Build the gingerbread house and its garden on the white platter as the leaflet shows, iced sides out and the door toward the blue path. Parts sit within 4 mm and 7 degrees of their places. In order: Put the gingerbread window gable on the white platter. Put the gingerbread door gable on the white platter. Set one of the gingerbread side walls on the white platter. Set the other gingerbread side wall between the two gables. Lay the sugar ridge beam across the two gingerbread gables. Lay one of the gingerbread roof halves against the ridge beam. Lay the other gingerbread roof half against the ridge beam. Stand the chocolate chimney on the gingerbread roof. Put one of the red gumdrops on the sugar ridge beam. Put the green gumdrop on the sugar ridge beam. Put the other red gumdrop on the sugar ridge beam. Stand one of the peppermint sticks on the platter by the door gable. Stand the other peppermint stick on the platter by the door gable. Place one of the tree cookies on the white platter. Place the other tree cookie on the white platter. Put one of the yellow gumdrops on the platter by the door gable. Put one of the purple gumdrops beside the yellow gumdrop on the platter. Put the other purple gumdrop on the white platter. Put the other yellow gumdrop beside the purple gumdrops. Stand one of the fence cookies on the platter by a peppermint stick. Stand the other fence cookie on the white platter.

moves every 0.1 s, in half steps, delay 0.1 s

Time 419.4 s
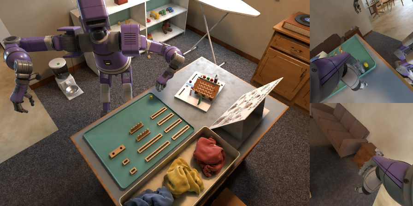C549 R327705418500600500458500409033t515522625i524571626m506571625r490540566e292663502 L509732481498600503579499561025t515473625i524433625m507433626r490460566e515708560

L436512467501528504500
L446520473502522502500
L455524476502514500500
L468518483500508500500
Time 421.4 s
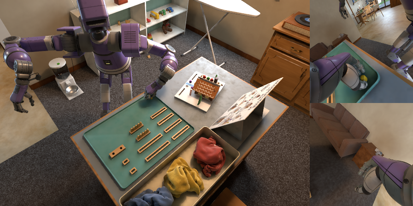C549 R327705418500600500458500409033t515522625i524571626m506571625r490540566e292663502 L493743473497600506590500543025t515473625i524433625m507433626r490460566e522709549

hold
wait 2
L500500500t500494500i500505500m500506500
hold
Lt500494500i500506500m500506500
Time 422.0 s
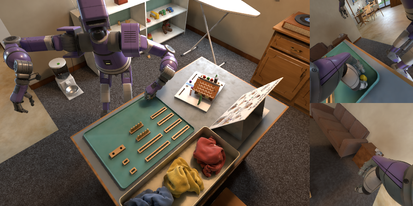C549 R327705418500600500458500409033t515522625i524571626m506571625r490540566e292662502 L493744473497600506590500543025t515473625i524433625m507433626r490460566e522710549

Lt500495500i500506500m500506500
Lt500495500i500506500m500506500
Lt500498499i500502499m500502499
Lt500493498i499502499m499503498r500500499
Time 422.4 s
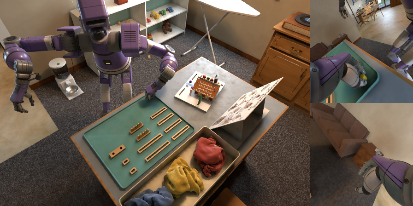C549 R327705418500600500458500409033t515522625i524571626m506571625r490540566e292662502 L493744473497600506590500543012t515467625i524440626m507441627r490460566e522710549

Lt501489496i499503498m499504497r500500497
Lt501488496i499504498m499505497
Li499505498m500506497r500500497
Li499506499m500506498r500500497
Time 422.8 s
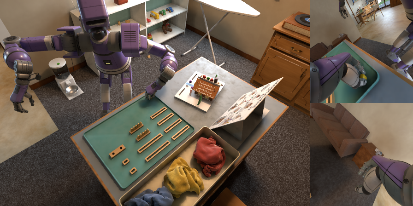C549 R327705418500600500458500409033t515522625i524571626m506571625r490540566e292662502 L493744473497600506590500543010t515465624i524440625m506441625r490460564e522710549

hold
Lr500500497
L500496500
L500488500t500490497i499506498m500505498r500499497
